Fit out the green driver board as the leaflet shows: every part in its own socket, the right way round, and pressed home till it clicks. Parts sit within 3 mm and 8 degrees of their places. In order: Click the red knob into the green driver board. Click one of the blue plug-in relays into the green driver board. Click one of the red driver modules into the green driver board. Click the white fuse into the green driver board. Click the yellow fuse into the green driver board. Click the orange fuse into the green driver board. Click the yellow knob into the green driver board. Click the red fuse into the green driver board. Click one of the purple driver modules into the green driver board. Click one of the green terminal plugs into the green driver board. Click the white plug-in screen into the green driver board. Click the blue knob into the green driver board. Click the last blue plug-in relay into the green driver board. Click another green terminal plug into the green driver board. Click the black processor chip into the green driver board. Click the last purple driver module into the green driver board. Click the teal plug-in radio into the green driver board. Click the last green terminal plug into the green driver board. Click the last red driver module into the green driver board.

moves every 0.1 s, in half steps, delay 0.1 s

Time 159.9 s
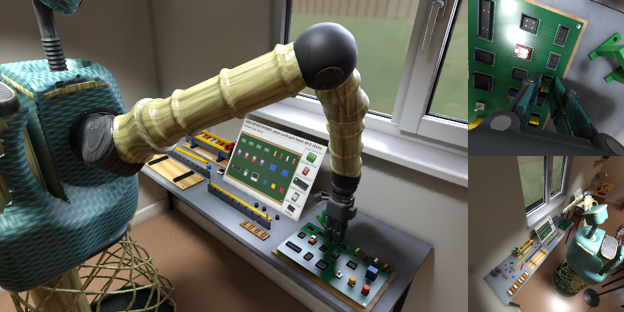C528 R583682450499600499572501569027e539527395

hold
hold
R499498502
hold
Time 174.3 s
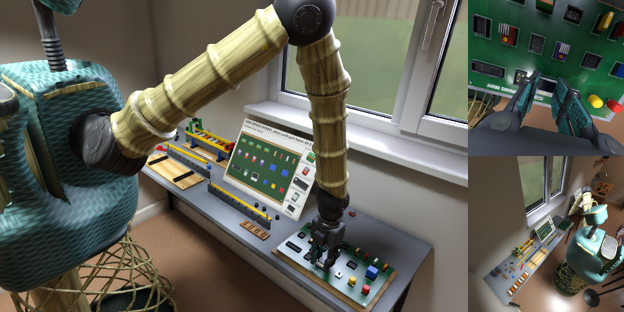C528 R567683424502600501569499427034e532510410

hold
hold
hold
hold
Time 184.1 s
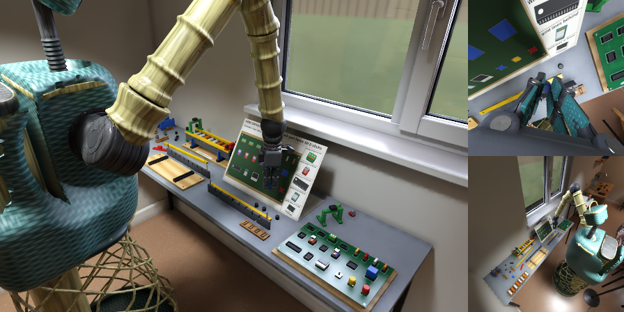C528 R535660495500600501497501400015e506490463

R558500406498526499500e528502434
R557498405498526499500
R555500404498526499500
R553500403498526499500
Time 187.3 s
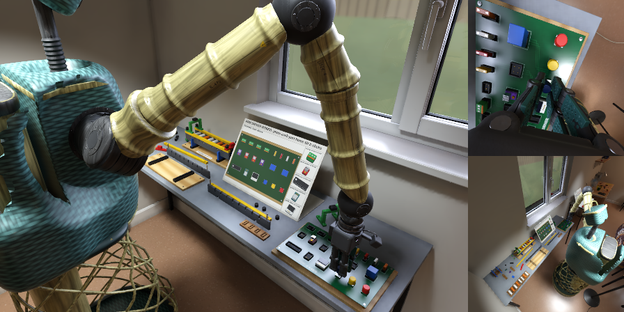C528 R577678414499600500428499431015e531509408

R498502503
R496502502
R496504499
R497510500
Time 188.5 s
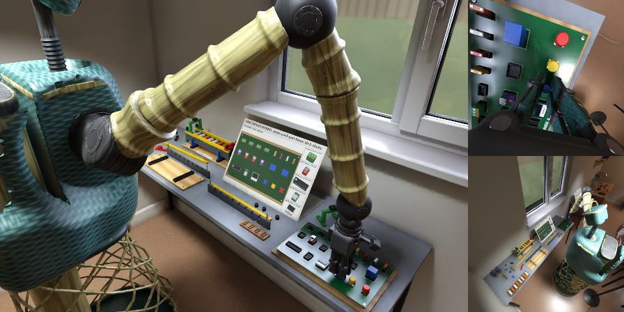C528 R577681414500600500428500431014e533511409

hold
R499490502
hold
R499490502500500500515
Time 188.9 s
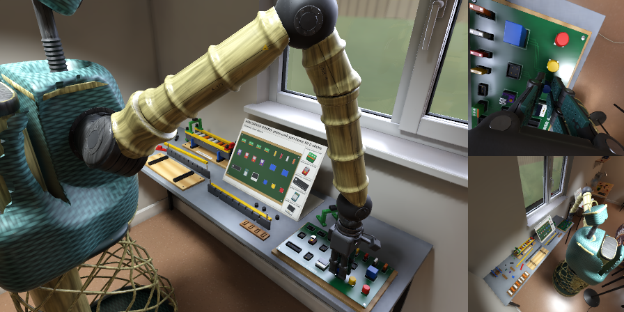C528 R577681414500600500428500431014e532511409

hold
hold
hold
hold
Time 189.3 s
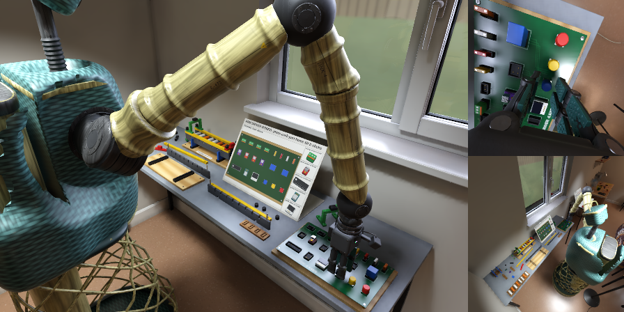C528 R577680414500600500428500431030e532510409

hold
hold
hold
hold
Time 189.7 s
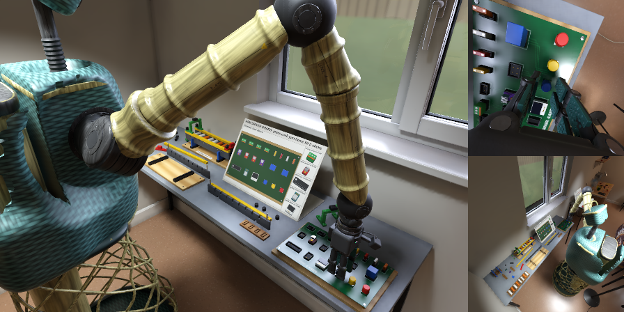C528 R577680414500600500428500431030e532510409

R500478500
R498452503500500500503
R490426510500498500500
R481412523500496500500e444436502
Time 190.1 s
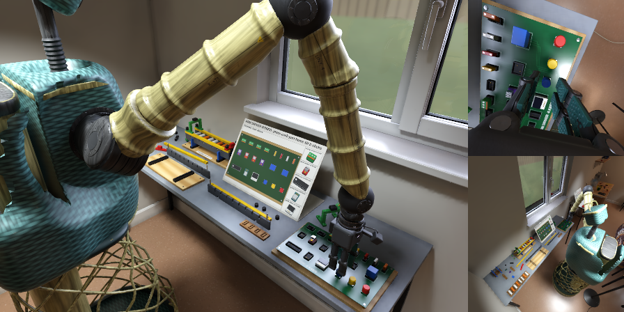C528 R577673414500600500428500431033e529507409

R468420541500494500500e445436514
R456436557500490500500e450444531
R448454568500488500500e457452543
R444462573499486502500e460458548
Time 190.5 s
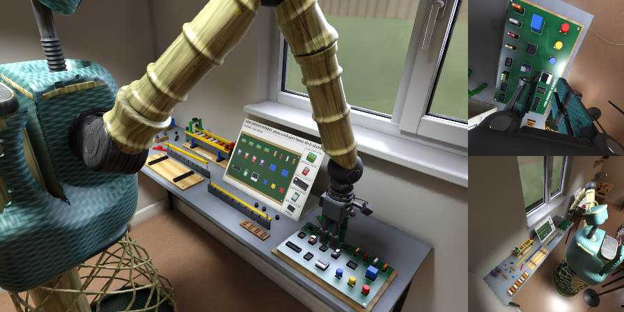C528 R569657424501600501432501427033e518493412

R441464574499486502500
R440462575500486500500
R441464574500488500500
R441464574502488501500
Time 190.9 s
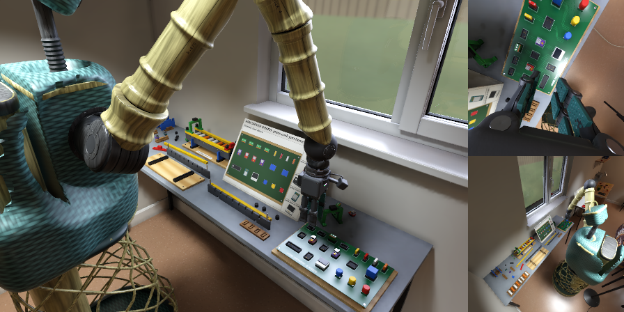C528 R556649440501600500440501420033e508484423

R443466575502486501500
R444466573502486501500e455470531
R449468567502488501500e458474524
R456472557500490503500e464480519
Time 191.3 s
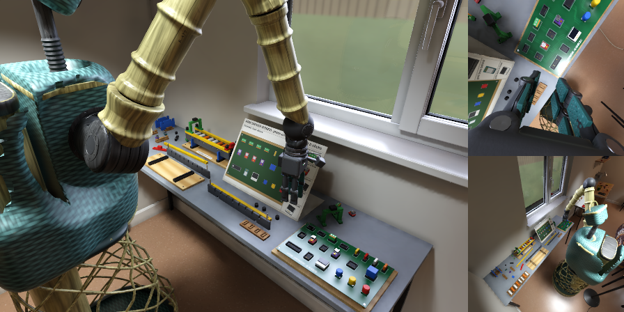C528 R544642456501600500448501415033e497476433

R468482541499494502500e475486511
R482490524500496500500e486492505
R492494511e494496498
Re501498496
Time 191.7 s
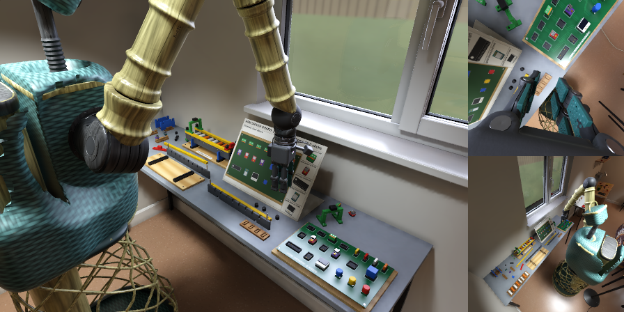C528 R538638463501600500452500412033e491473437

R500500500502500501500
hold
hold
B500500505
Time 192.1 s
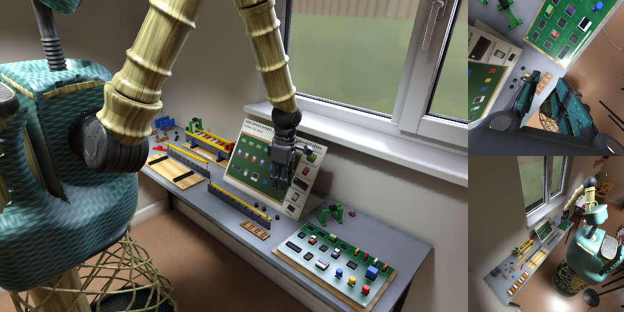C528 R538638463500600500452500412033e491473436

B500500513
B500500523
R499500504 B500500534
B500500543
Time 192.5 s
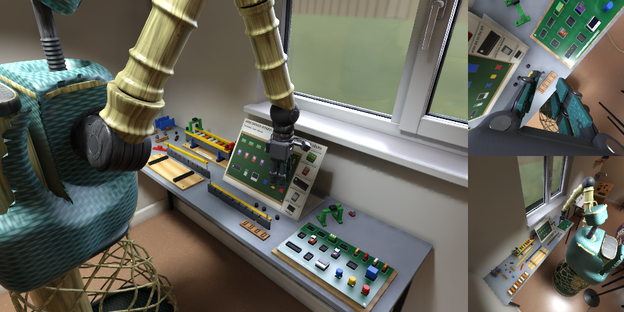C528 R537638472500600501456501410033e492473440

B500500550
R499498502 B500500558
B500500564
B500500570
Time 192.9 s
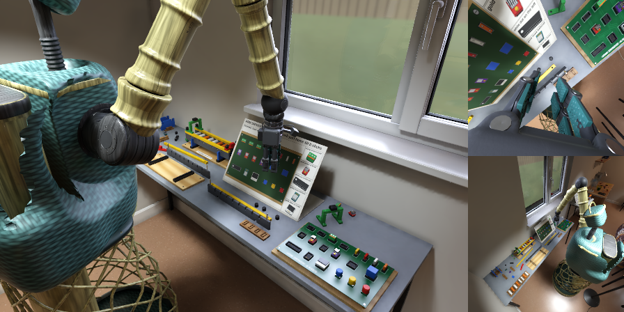C528 R532638498500600501472501404033e492473458

R499500502 B500500575
B500500579
B500500580
R497498500 B500500581
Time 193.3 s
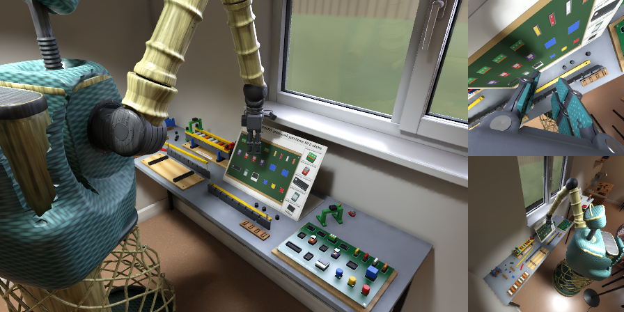C528 R517638532500600500494500400033e488473484

B500500580
B500500578
B500500575
B500500571
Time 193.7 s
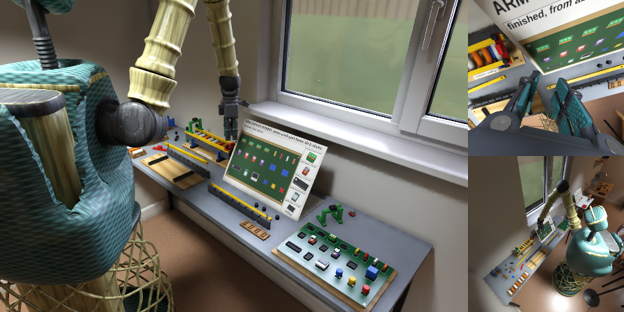C528 R493638564500600500518500402033e476473510

B500500566
B500500559
B500500552
R501500498 B500500543
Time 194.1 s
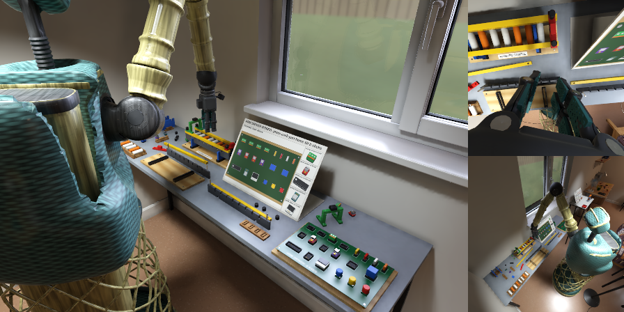C528 R469638585500600500537500407033e462473529

B500500535
R501500498 B500500525
B500500515
R502498497
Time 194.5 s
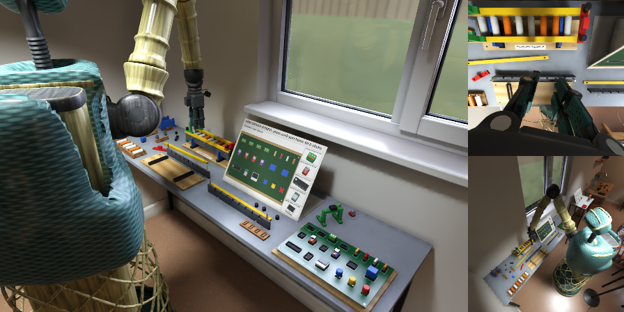C528 R456638593500600500545500411033e453473538

hold
hold
R499500502
hold
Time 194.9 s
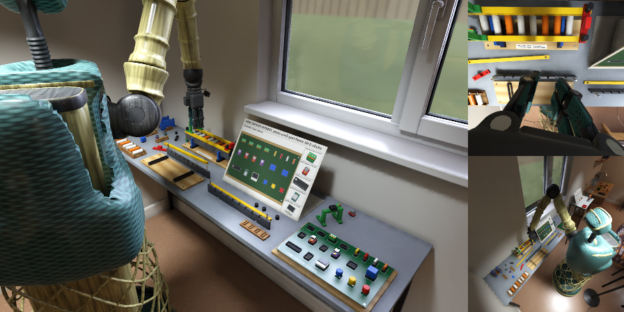C528 R456638593500600500546500411033e452473539

hold
R496500502
R481504516500498500500
R460510531500494500500
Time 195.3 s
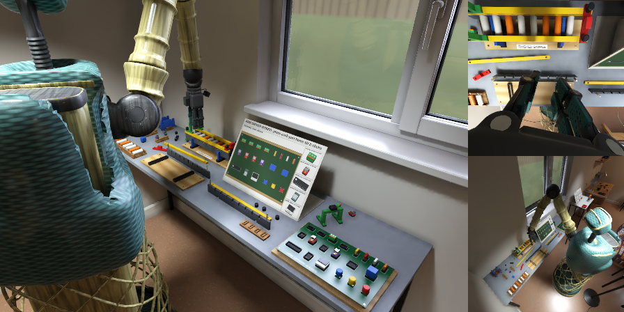C528 R455638593500600500546501411033e452473539

R439516550500490500500
R423522562500486500500
R416522568500486500500
R413522568500486500500
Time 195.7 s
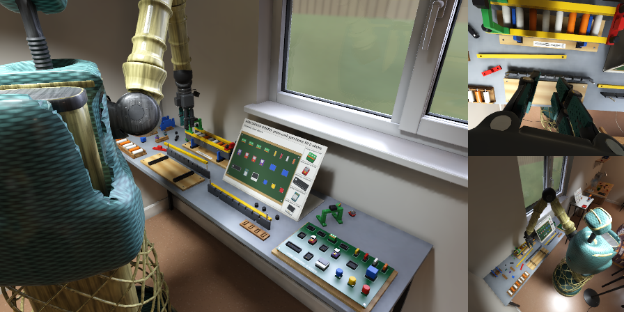C528 R441642605500600500553500415033e445477548

R413522568502486501500
R415524569502486501500e461534551
R415522569502486501500e462536549
R415522569502486501500e459538547
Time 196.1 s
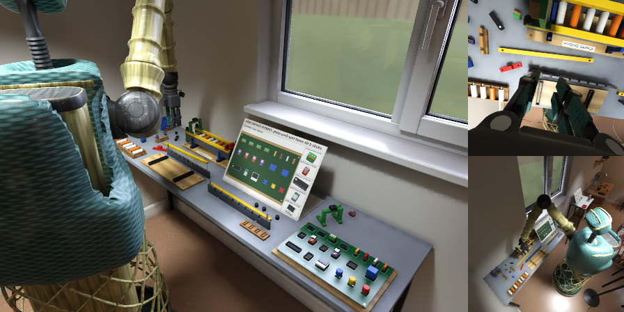C528 R423647620500600500562499421033e433484560

R413522568502488501500
R415522569502488501500
R414522571502486501500
R415524569502486501500
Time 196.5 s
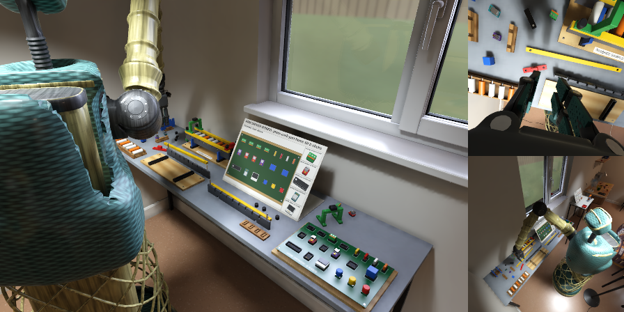C528 R404652635501600500569500428033e422493570

R415524569502486501500
R415522569502486501500
R416526568502486501500e463556540
R417532566502486501500
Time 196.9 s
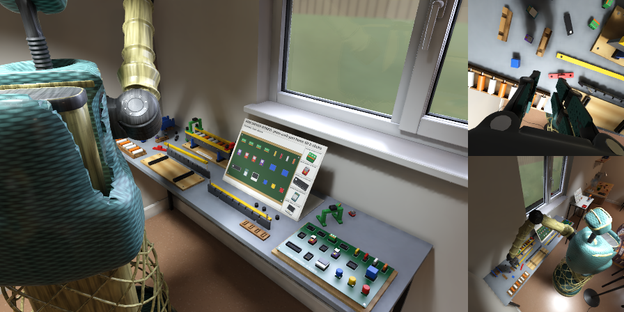C528 R385657650500600500576500436033e412504579

R426550560502488501500
R438568551502490501500
R461578533502494501500
R484576515
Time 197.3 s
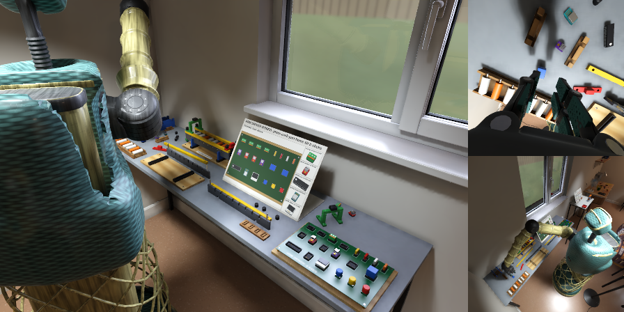C528 R370669662500600500582500442033e403520589

R498556503
R500534500
R500514500
hold
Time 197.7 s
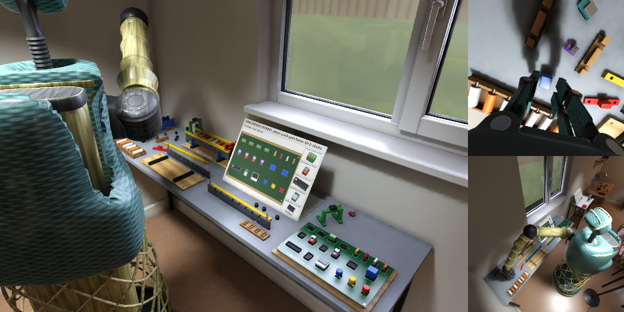C528 R369680664500600500582500442033e400530593

hold
R502514501
R502526504
R500530503
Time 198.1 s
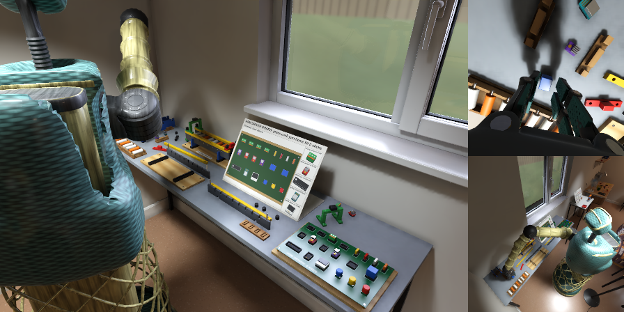C528 R369682664500600500582500442033e399531594

R499524502
R498514499
R500506500
R500502500
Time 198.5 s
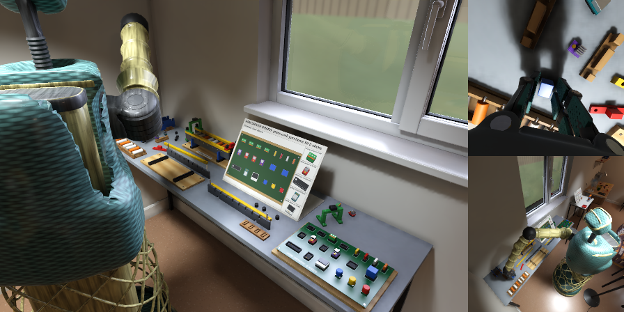C528 R369687664500600501582500442033e399535596

hold
R498498499500500500467
hold
hold
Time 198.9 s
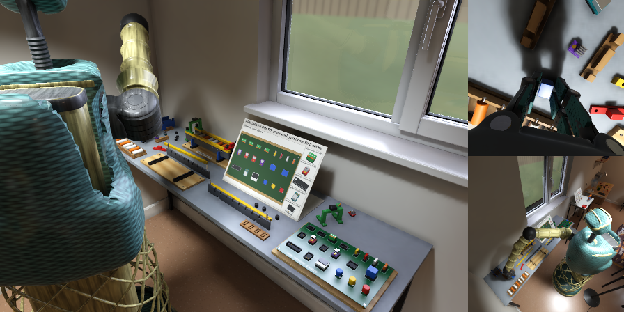C528 R369687664500600501582500442021e399535596

hold
R500500500
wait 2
R500476500e507482493
R500448500e511462485
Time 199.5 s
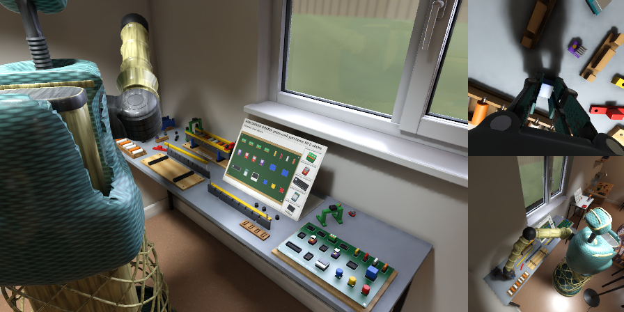C528 R369687664500600500582500442021e399535596

R501418498e513442475
R504400495e516430467
R514394488500502500500e524422460
R526398477500504500500e529420457
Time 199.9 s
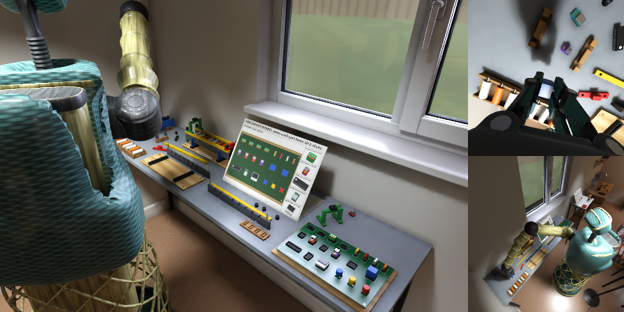C528 R370668664500600501582501442021e401523590

R544414463498506499500e536422454
R559428449498508499500
R570440442498510499500
R574446440498510499500
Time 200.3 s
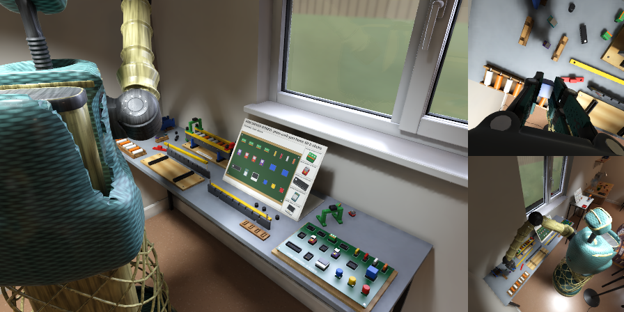C528 R380650655500600502578501438021e409506580

R575446438498512499500
R574446435497512500500
R574446435497510500500
R574448435498510499500e551444440
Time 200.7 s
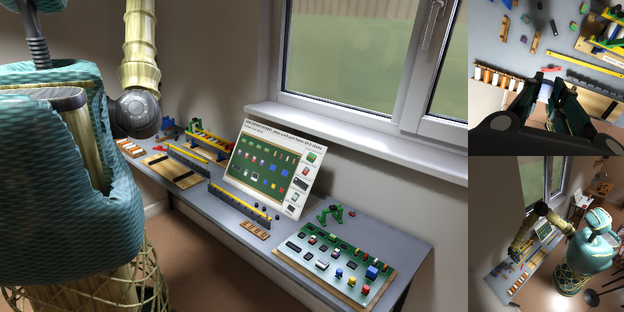C528 R396639641499600501573501432021e419491568

R573448437498512499500e549448436
R572450439498512499500
R566454444498510499500
R556460454498508499500
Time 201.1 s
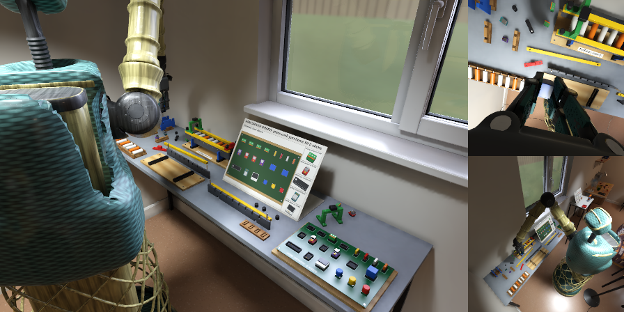C528 R412628627499600501567502426021e430479554

R539472467
R524484480498504499500
R510492493
R502498497
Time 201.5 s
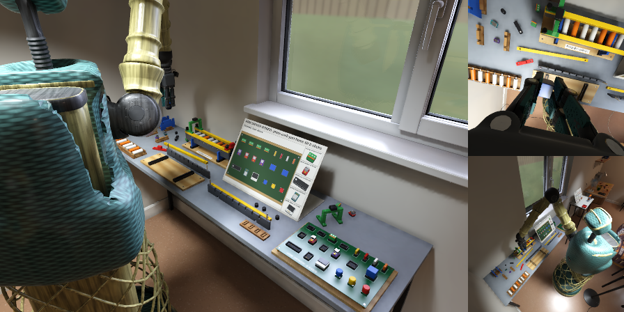C528 R420622621499600501564501423021e435473544

hold
hold
hold
B500500496
B500500489
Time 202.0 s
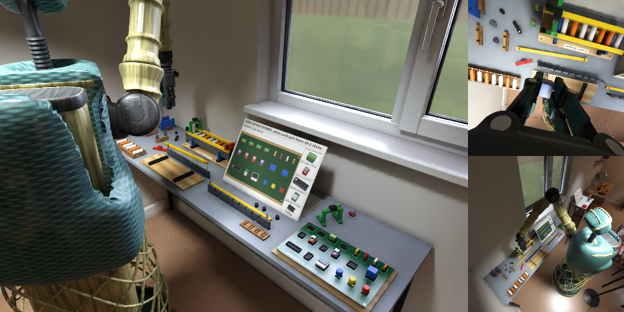C528 R420622621500600501564501423021e435473544

B500500481
B500500473
R503500500 B500500466
B500500458
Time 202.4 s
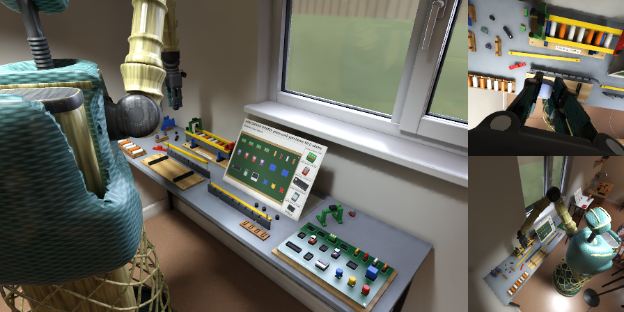C528 R431622617500600501559501419021e440473541

B500500451
R501498498 B500500445
B500500440
B500500434
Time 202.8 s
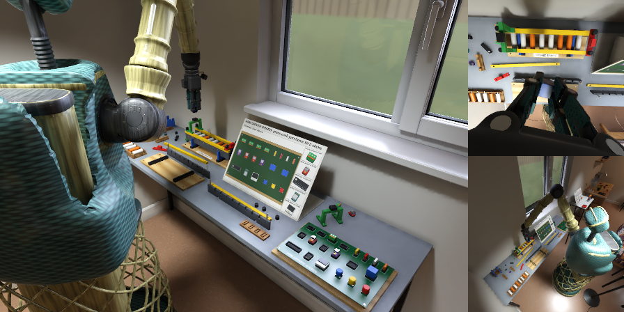C528 R457622607500600501546501411021e452473530

B500500429
R501500498 B500500425
B500500422
B500500420
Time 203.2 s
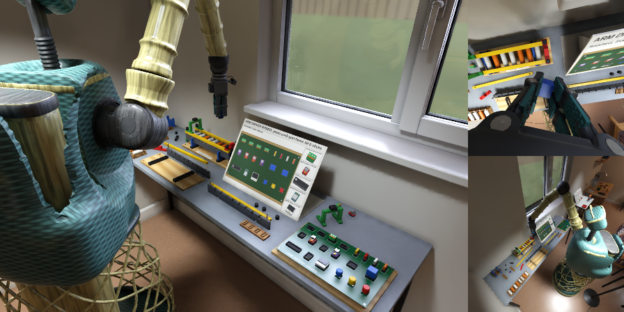C528 R489622585500600501525501403021e468473512

B500500418
B500500418
B500500417
B500500418
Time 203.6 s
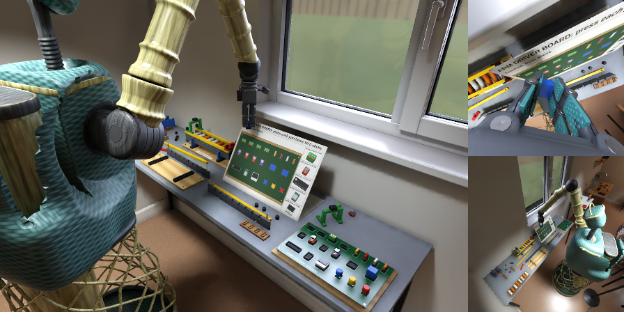C528 R519622553500600501501501400021e480473487

B500500420
B500500421
B500500424
B500500429
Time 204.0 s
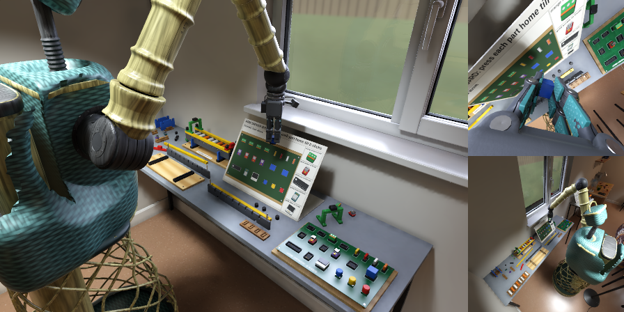C528 R539622515500600501476501403021e486473461

B500500434
B500500438
B500500443
R499498502 B500500450
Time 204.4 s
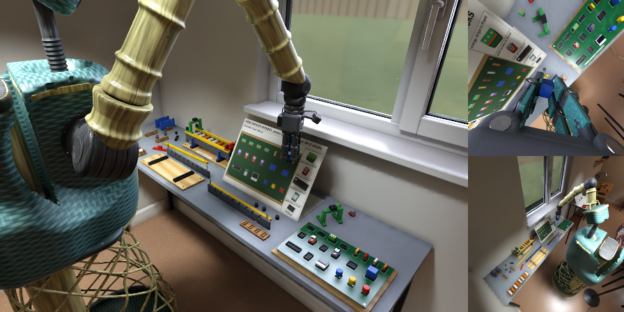C528 R548622481500600501458501409021e485473438

B500500457
R498500503 B500500464
B500500472
R500500503 B500500479
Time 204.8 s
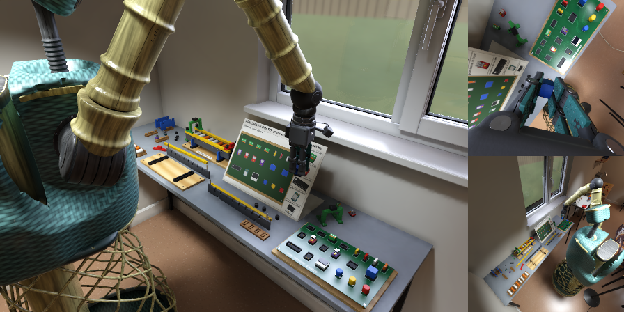C528 R551622460501600501447501415021e482473423

B500500487
R499500504 B500500494
hold
hold
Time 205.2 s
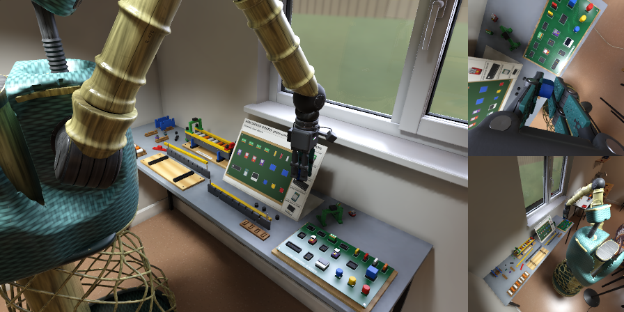C528 R551622454501600501444501417021e481473419

hold
hold
R513512489500502500500
R529528477500504500500
R549544464500508500500
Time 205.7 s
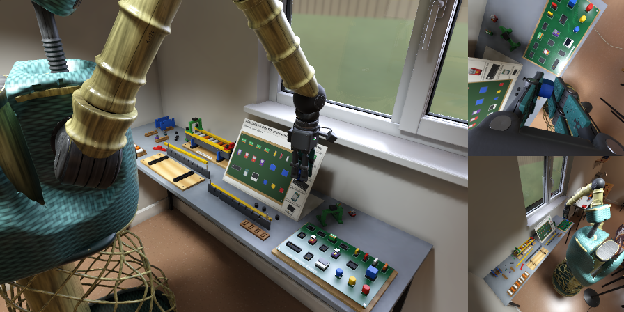C528 R552623454501600500443501418021e482474419

R561554453498510499500
R565560448500510497500
R564558450500510497500
R565558448500510497500
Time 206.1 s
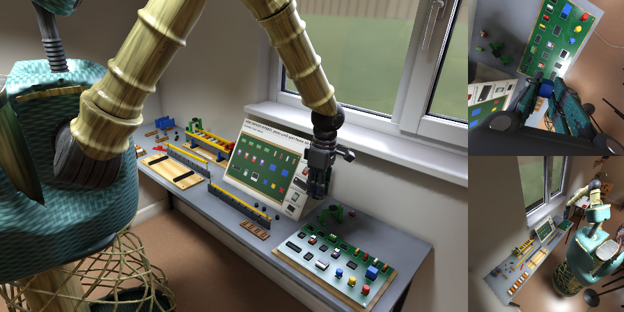C528 R566636443501600500437500422021e498485417

R565560448500510497500e561554478
R565560448500510497500
R563560447500510497500
R557566455500510497500
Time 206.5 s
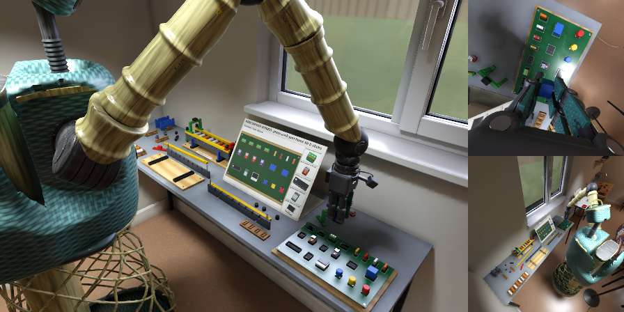C528 R578648433501600500432500426021e508494413

R550572462498508499500
R533574475498506499500
R518572486
R507560493
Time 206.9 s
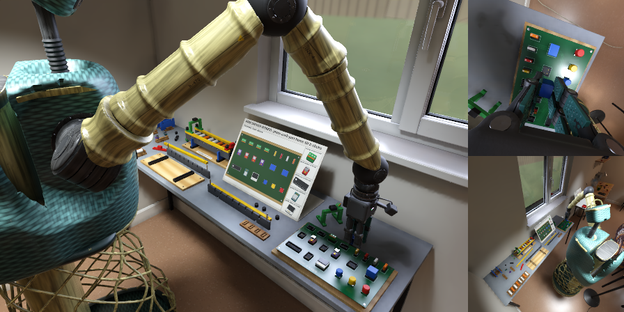C528 R589663424501600499428500431021e520508411

R501546498
R499534502501500498500
R499522502
R498512503
